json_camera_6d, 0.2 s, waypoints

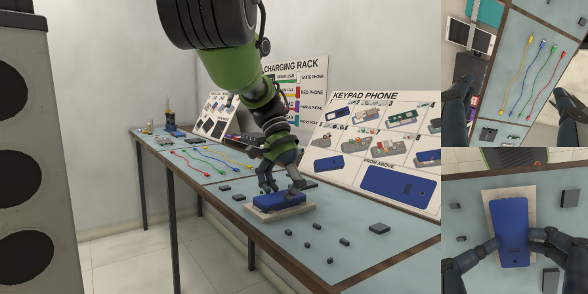R 136 115 626, 2 98 21, -46 -18 87, 39, tips 0 -30 129, 12 27 131, -12 27 131. L 84 -162 1034, -5 99 14, -74 6 -67, 126, tips 0 75 145, 12 -74 147, -12 -74 147. Base. Camera 280, -2 -98 -21
{"right": {"position": [0.136, 0.115, 0.626], "rotation": [-0.889, 0.113, -0.444, -0.458, -0.175, 0.872], "gripper": 0.039, "thumb": [0.000, -0.030, 0.129], "index": [0.012, 0.027, 0.131], "middle": [-0.012, 0.027, 0.131]}, "left": {"position": [0.084, -0.162, 1.034], "rotation": [0.675, 0.140, -0.724, -0.736, 0.062, -0.674], "gripper": 0.126, "thumb": [0.000, 0.075, 0.145], "index": [0.012, -0.074, 0.147], "middle": [-0.012, -0.074, 0.147]}, "base": [0.000, 0.000, 0.000]}

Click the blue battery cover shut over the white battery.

{"right": {"position": [0.136, 0.120, 0.627], "rotation": [-0.889, 0.113, -0.444, -0.458, -0.176, 0.872], "gripper": 0.025, "thumb": [0.000, -0.024, 0.127], "index": [0.012, 0.023, 0.129], "middle": [-0.012, 0.023, 0.130]}, "left": {"position": [0.084, -0.162, 1.035], "rotation": [0.675, 0.139, -0.724, -0.736, 0.060, -0.675], "gripper": 0.126, "thumb": [0.000, 0.075, 0.145], "index": [0.012, -0.074, 0.147], "middle": [-0.012, -0.074, 0.147]}, "base": [0.000, 0.000, 0.000]}
